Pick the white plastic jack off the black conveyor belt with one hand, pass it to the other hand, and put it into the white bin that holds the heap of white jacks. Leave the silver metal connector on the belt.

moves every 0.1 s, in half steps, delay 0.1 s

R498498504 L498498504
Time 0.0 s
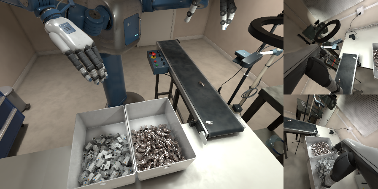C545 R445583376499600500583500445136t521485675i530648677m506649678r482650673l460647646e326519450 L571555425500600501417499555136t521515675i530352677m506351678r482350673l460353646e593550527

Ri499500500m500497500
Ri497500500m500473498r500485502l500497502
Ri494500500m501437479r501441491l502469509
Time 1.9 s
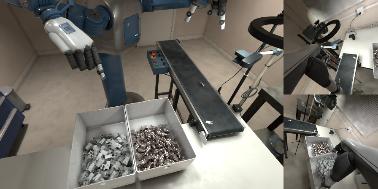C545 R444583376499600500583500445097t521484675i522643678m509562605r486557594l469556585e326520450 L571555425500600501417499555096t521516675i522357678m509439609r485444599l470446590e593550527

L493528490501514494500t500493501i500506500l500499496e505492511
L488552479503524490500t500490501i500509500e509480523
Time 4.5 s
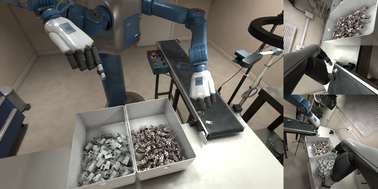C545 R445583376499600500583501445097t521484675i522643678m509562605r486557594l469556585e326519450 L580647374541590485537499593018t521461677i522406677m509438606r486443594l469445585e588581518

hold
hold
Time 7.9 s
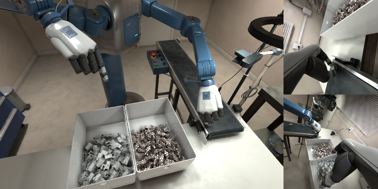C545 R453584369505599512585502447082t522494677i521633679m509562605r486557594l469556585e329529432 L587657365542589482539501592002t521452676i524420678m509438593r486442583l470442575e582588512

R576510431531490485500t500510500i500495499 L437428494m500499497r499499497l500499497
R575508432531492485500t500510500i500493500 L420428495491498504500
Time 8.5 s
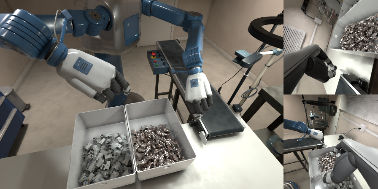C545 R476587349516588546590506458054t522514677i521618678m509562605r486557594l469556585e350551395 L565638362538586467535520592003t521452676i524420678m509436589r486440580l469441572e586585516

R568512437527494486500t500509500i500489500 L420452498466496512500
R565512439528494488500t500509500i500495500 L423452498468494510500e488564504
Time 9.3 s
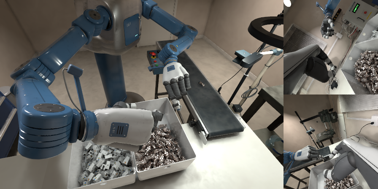C545 R505592327523559578595504470029t522531676i522601677m509562604r486557593l470556584e396588371 L535618359529569434522562575003t521452676i524420678m509436589r485439579l469441572e582607518

R566540534528492488500t500497501i500504501m500500502r500500501l500500501 L424442503465494510500e477502475
R543536553525494490500 L431450503469496508500t504484495i502517494e478496472
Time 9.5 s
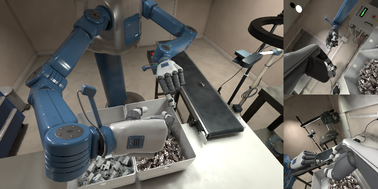C545 R513596330522549584596502474024t522534676i522598677m509562603r486557592l470556583e404594370 L528611358528562427518572568003t521452676i524420678m509436589r485439579l469441572e580607516

R519524555520496491500i499507501 L445460502475496506500e479494473
R508516546514496492500 L460472502482498506500e482496478
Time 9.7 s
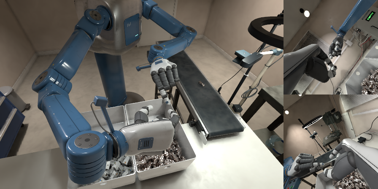C545 R516599336522542588597501476033t522529677i522605678m509562606r486557594l470556585e403598371 L522607358527556422515578561003t522452676i524420678m509436589r485439579l469441572e579606514

R504510529509498496500 L477484502490498503500e486498483
Le491502491
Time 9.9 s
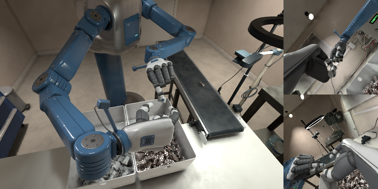C545 R516600339521538590597500477034t522528677i522605678m509562606r486557594l470556585e402600372 L519605358527553420514581558003t523452676i523420678m509436589r485439579l469441572e578606513

L501496502
R498496504
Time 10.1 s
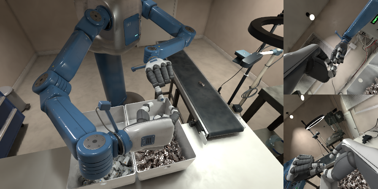C545 R517600339521537590597500477034t522528677i522605678m509562606r486557594l470556585e402600372 L519605357528553420514581558003t523452676i523420678m509436589r485439579l469441572e577606512

L498496504
hold
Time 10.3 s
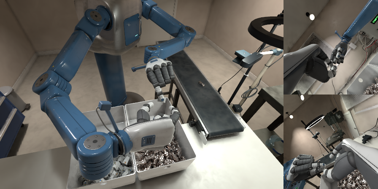C545 R517600339521538590597500477034t522528677i522605678m509562606r486557594l470556585e402600372 L519605357528553420514581557003t523452676i523420678m509436589r485439579l469441572e577606512

hold
R497496507 L498496504
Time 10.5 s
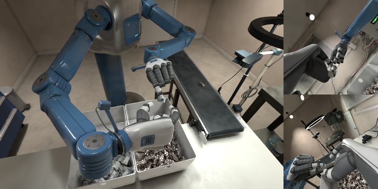C545 R516600339521538590597500477034t522528677i522605678m509562606r486557594l470556585e401600372 L519605357528553420514581557003t523452676i523420678m509436589r485439579l469441572e577606512

R497494507 L496496505
R497494507
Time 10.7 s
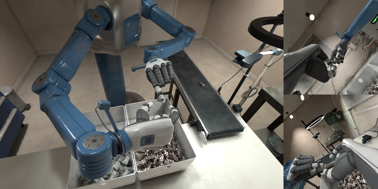C545 R516600340521538590597500477034t522528677i522605678m509562606r486557594l470556585e401600372 L519605357528553420514581557003t523452676i523420678m509436589r485439579l469441572e577606512

hold
hold
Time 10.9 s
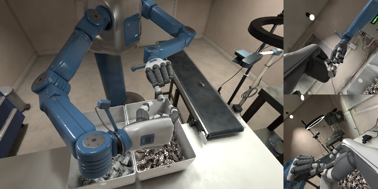C545 R516600340521538590597500477034t522528677i522605678m509562606r486557594l470556585e401600372 L519605358528553420514581557003t523452676i523420678m509436589r485439579l469441572e577606512

R498496504 L500498503
hold
R498500511
R502506523
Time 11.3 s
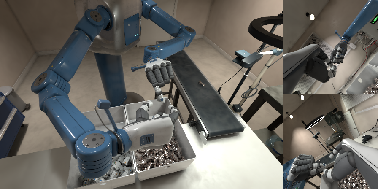C545 R516600340521538590597500477034t522528677i522605678m509562606r486557594l470556585e400600372 L519605358528553420514581557003t523452676i523420678m509436589r485439579l469441572e577606512

R505514541
R509520557
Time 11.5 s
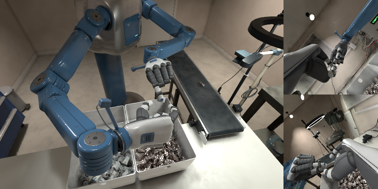C545 R517602343521538590597500477034t522528677i522605678m509562606r486557594l470556585e398600373 L519605358527553420514581557003t523452676i523420678m509436589r485439579l469441572e577606512

R509520557t500507499i500497500
R507514544t500508499i500495500
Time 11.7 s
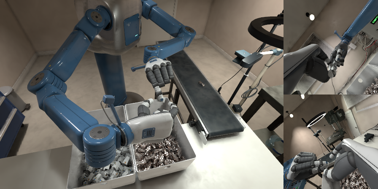C545 R518604349521538590597500477033t522529677i522605678m509562606r486557594l470556585e394600374 L519605358527553420514581557003t523452676i523420678m509436589r485439579l469441572e577606512

R504506527
R503504518t500504500i500495500
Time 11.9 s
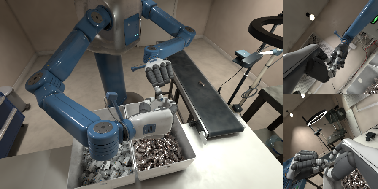C545 R518605352521538590597500477025t522535676i522602678m509562606r486557594l470556585e392600374 L519605358528553420514581557003t523452676i523420678m509436589r485439579l469441572e577606512

R502502513i500495500
R501500512t499502500i499495500
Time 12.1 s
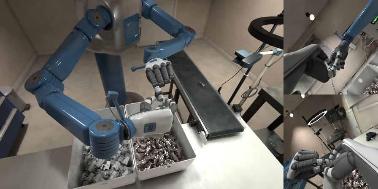C545 R519606353521538590597500477022t522537676i522599678m509562606r486557594l470556585e392600374 L519605357528553420514581557003t523452676i523420678m509436589r485439579l469441572e577606512

Rt499503500i499495500
R497496507t500503500i500495500 Lt502483495
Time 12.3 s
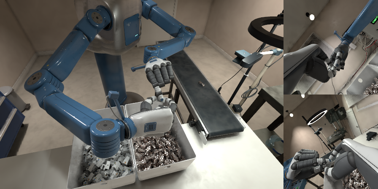C545 R519606354521538590597500477020t521538676i521597678m509562606r486557594l470556585e392600374 L519605358528553420514581557003t523452676i523420678m509436589r485439579l469441572e577606512

R499498506t500503500i500494500
R499498506t500499500i500494500
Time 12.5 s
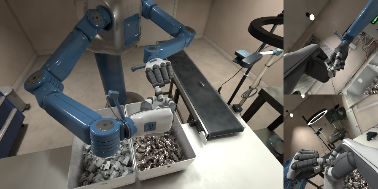C545 R519606354521538590597500477017t521539676i522593678m509562606r486557594l470556585e391600375 L519605358528553420514581557003t522452676i523419678m509436589r485439579l469441572e577606512

Rt500498500i500494500
Rt500499500i500498500
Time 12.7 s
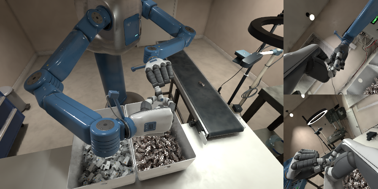C545 R519606354521538590597500477017t521538677i522591679m509562606r486557594l470556585e391600375 L519605358527553420514581557003t522452676i523419678m509436589r485439579l469441572e577606512

Rt501507499i501493498m500500498r500500499l501500499
Rt501514497i502487496m500499495r500500496l501500496 Lt501488496i501513495
Rt502518495i503482494 L499496506t500496499i500504499
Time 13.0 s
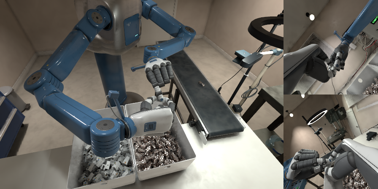C545 R519606354521538590597500477015t521539676i522590678m509562605r486557593l470556584e391600375 L519605358528553420514581557003t522452676i523419678m509436589r485439579l469441572e577606512

Rt501517496m500500495r500500496l501501496 Lt500501500i501500500l500500501
Rt501517496m500500495r500500496l501501496 L499494508i501499500l500500501
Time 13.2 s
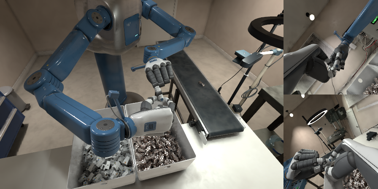C545 R519606354521538590597500477013t522540676i522589678m509561601r486557590l470556581e391600375 L519605358528553420514581557004t522453676i523419679m509436589r485439579l469441572e577606512

R500498500r500500496 L497494510t500501500l501500500
R501508487m500500496r500501496l500501497 L494490519t500501500i499499500l501500500
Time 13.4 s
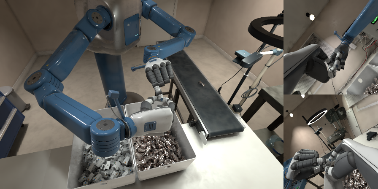C545 R519606354521538590597500477014t521540676i523589678m509561598r486557588l470557579e391600375 L519605358528553420514581557006t522454676i524417679m509436589r485439579l468441573e577606513

R499518471497502500500m500500496r500501496l500501497 L490488531t500503500i499498500
R478530455486504505500e517496493 L488486543t500506500i498492499m500502504r500502503l501502503
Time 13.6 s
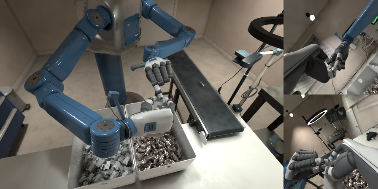C545 R519608352522538590597500477014t521540676i523589678m509561596r486557585l470557577e393602374 L518604360527552419514581557006t522454676i523417679m509436589r485439579l469441572e578606514

R450534447473504510500m500500496r499501496l500501497 L485484548t500509500i499489499m500501505r501504505l500502504
R421530451464506511500 L484482546t500511500i499487500m500502510r501503509l501503508e511492509
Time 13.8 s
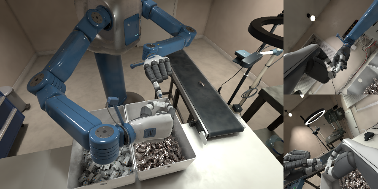C545 R516612346522543588597501475014t521540676i523589678m509561594r486558583l470558575e392599374 L517603364527552419514581557011t522458676i522413678m509437591r485440581l469442574e580607515

R405524462464506511500m500501497l500501497 L483484542t499512500i499488500m500500507r500500506l500501505e510492507
R397520473464508511500t502518496m500502498r500502498l500501498 L487486534500500500500i499492500m500499506r500501504l501500503e506494505
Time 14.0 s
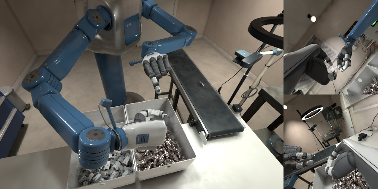C545 R508615341522554581596501473014t521540676i523589678m509562591r486558581l469559574e384593375 L515601368527552419514581557022t522465676i522404678m509438597r486442587l469444578e581606517

R397520475463508514500 L490490524t500504500m500500503r500500503l501500502
R398518477463506514500 L498494514t500499500i500498500m499500503r500500503l501500502
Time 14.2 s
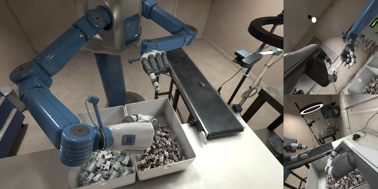C545 R498618337522565573596501470014t521540676i523589678m509563590r486559580l469559572e374583378 L514600371527552419514581557031t521470676i521399678m509437600r486442589l469443580e582606517

R403520478465506513500m500501499r500502499 Lm499500503r500500503l500500502
R406528478465506513500e444390535 Lt500499500m500500503r500500503l500500502
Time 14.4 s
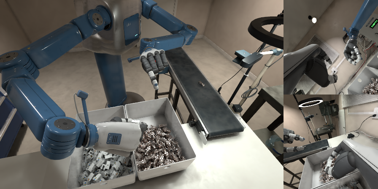C545 R487621334520574564595502468015t521540677i523589678m509563590r486560580l469560572e367569381 L514600372527552419514581557030t521470676i521398678m509438602r486442591l469444581e582606518

R408538482465506513500 Ll500500502
R421558485464506511500 Lm500501502r500500502
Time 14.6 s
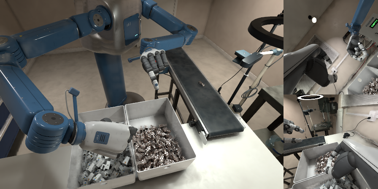C545 R478625331518582555594502466015t521540677i523589678m509564589r486561579l469560572e362558386 L514600372527552419514581557030t521469676i522397678m509438604r486443592l469444583e582606518

R434576490465506513500 Ll501501501
R459594497465506513500 Ll501501501
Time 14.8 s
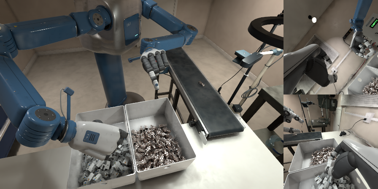C545 R470632329516588544593501464015t521540677i523589678m509564589r486561579l469560572e359551389 L514600372527552419514581557030t521469676i522397678m509438605r486442593l469444584e582606518

R477600502465506513500 L500498503
R493594507474504509500
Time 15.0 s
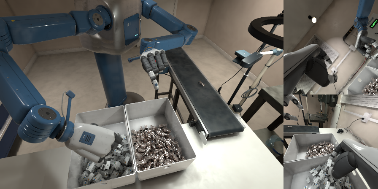C545 R466642327513594533592500462015t521540677i523589678m509564589r486561579l469560572e357548390 L514600372527552419514581557030t521469676i522397678m509438605r486443594l470445584e582606518

R499580506486504505500
R501560504494502502500
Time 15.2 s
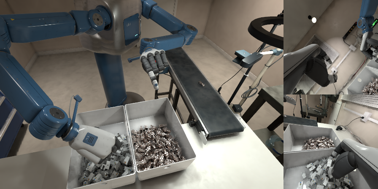C545 R465652327511596525592500461015t521540677i523589678m509564589r486561579l469560572e358549390 L514600372527553419514581557030t521469676i522397678m509438605r486443594l470445584e582606518

R501546504
R501528504 L498496504
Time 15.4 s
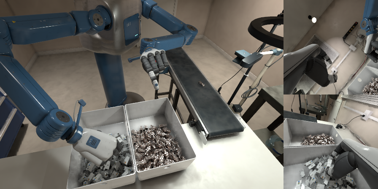C545 R465658327510596524592500460015t521540677i523589678m509564589r486561579l469560572e358552389 L514600372527553419514581557030t521469676i522397678m509438605r486443594l470445584e582606518

R501514504
R501504504
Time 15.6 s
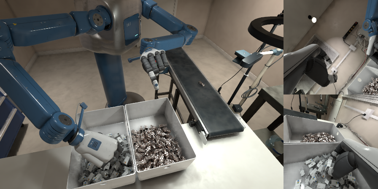C545 R465661327511596524592500460015t521540677i523589678m509564589r486561579l469560572e359553389 L514600372527553419514581557030t521469676i522397678m509438605r486443594l470445584e582606518

hold
Rt503518495i502484495
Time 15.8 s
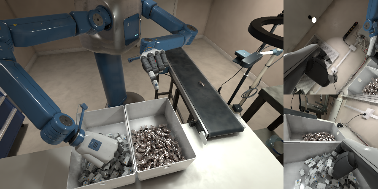C545 R465661327511597524592500460015t521540677i523589678m509564589r486561579l469560572e359553388 L514600372527553419514581557030t521469676i522397678m509438605r486443594l470445584e582606518

hold
hold
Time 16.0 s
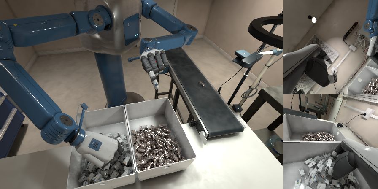C545 R465661327511597524592500460015t522540677i522589678m509564589r486561579l469560572e359553388 L514600372527553419514581557030t521469676i522397678m509438605r486443594l470445584e582606518

hold
hold
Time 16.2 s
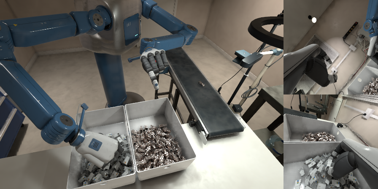C545 R465661327511597524592500460015t522541676i522589678m509564589r486561579l469560572e359553388 L514600372527553419514581557030t521469676i522397678m509438605r486443594l470445584e582606518

L500498503
R500498503
hold
L501496504
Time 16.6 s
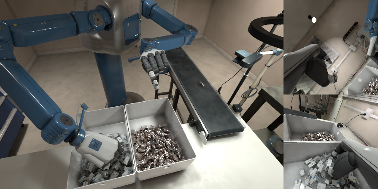C545 R466662327511597524592500460015t522541676i522589678m509564589r486561579l469560572e359553388 L514600372527553419514581557030t521469676i522397678m509438605r486443594l470445584e582606518

R500496503
hold
Rt501510498i501491498
R500494503t500501500i500499500
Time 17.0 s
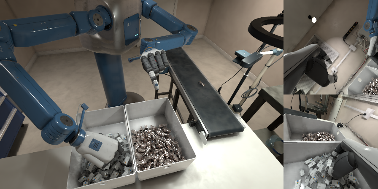C545 R466661327511597524592500460015t522541676i522589678m509564589r486561579l469560572e359553388 L514600372527553419514581557030t521469676i522397678m509438605r486443594l470445584e582606518

R500492503t500499500i500501500
R500490503
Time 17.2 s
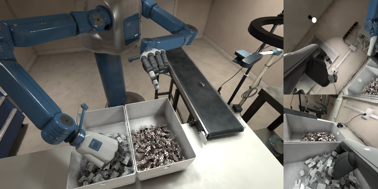C545 R466661327511597524592500460016t522540677i522590678m509564589r486561579l469560572e359553388 L514600372527553419514581557030t521469676i522397678m509438605r486443594l470445584e582606518

R500484503t500499500
R500468503i500501500
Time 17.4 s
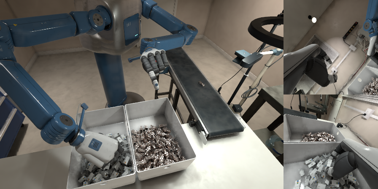C545 R466661327511597524592500460018t522539677i522591678m509564589r486561579l469560572e359552389 L514600372527553419514581557030t521469676i522397678m509438605r486443594l470445584e582606518

R500442503t500498500i500502500
R500414503t501494500i500507500m500500503r500499502l500499502e497468510
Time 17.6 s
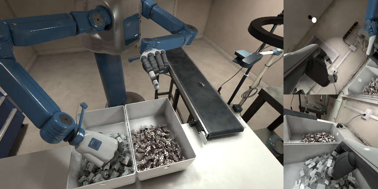C545 R466657327511597524592500460019t522538677i522592678m509564589r486561579l469560572e358550390 L514600372527553419514581557030t521469676i522397678m509438605r486443594l470445584e582606518

R500394503t500492500i499510500m500495506r500495505l501496504e494456516
R499388506t500490500i499511500m500499508r500499507l500498506
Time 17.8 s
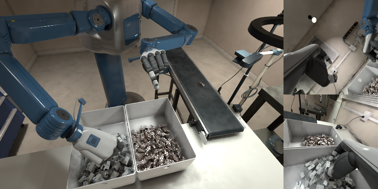C545 R466648327511597524592500460024t522535677i522596678m509564590r486561580l469559573e357544392 L514600372527553419514581557030t521469676i522397678m509438605r486443594l470445584e582606518

R501396504t499490500i499511500m500500509r500499505l502497506
R500414503t500489500i500511500m500500509r499502507l501499508
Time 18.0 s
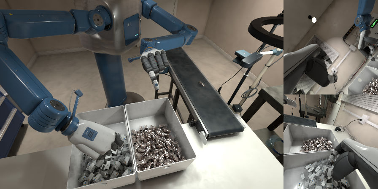C545 R466637327510597523592500460032t522529677i521603678m509562596r486559585l469557577e356540394 L514600372527552419514581557030t521469676i522397678m509438605r486443594l470445584e582606518

R498434501t500489500i500511500m499500508 L498498501
R500450503t500493500r500500503
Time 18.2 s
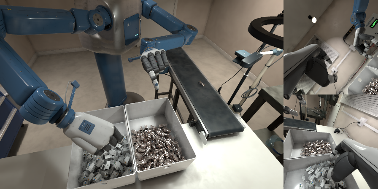C545 R466629327510597523592500460042t521522677i521610678m509562602r486559589l470555582e355538396 L514600372527552419514581557030t521469676i522397678m509438605r486443594l470445584e582606518

R500466503r500499502l500500502
Rm500500501
